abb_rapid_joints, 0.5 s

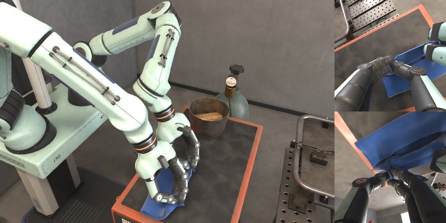R joints -18 28 -12 112 -54 24 -28, 660 -192 74, 46 1 -89, 34 92 18, 0, tips 0 -10 177, 15 10 180, -15 3 178. L joints 0 58 52 97 -112 84 130, 649 -61 75, 44 1 -90, -32 -93 -17, 0, tips 0 9 178, 15 1 176, -15 -10 179. Torso joints 530. Camera 827 -612 701, -34 73 -59, 91 42 0
T_ROB_R: MoveAbsJ [-17.7,28.2,-12.2,112.5,-54.1,24.0,-27.5], vmax, fine, tool0;
T_ROB_R: g_MoveTo 0.0;
T_ROB_R: Set_thumb [0.0,-10.4,177.1];
T_ROB_R: Set_index [15.2,9.8,179.6];
T_ROB_R: Set_middle [-15.2,3.0,178.2];
T_ROB_L: MoveAbsJ [0.2,58.0,52.3,96.7,-112.1,83.7,129.8], vmax, fine, tool0;
T_ROB_L: g_MoveTo 0.0;
T_ROB_L: Set_thumb [0.0,9.0,177.8];
T_ROB_L: Set_index [15.2,1.2,176.4];
T_ROB_L: Set_middle [-15.2,-10.3,179.2];
Set_torso [529.9];

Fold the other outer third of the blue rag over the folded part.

T_ROB_R: MoveAbsJ [-36.8,29.3,-35.6,121.4,-71.1,6.3,2.7], vmax, fine, tool0;
T_ROB_R: g_MoveTo 0.3;
T_ROB_R: Set_thumb [0.0,6.9,168.8];
T_ROB_R: Set_index [15.2,-6.8,172.0];
T_ROB_R: Set_middle [-15.2,-8.9,172.4];
T_ROB_L: MoveAbsJ [0.4,56.5,52.1,105.5,-120.7,84.1,139.5], vmax, fine, tool0;
T_ROB_L: Set_thumb [0.0,-9.1,169.4];
T_ROB_L: Set_index [15.2,8.4,172.7];
T_ROB_L: Set_middle [-15.2,4.4,172.4];
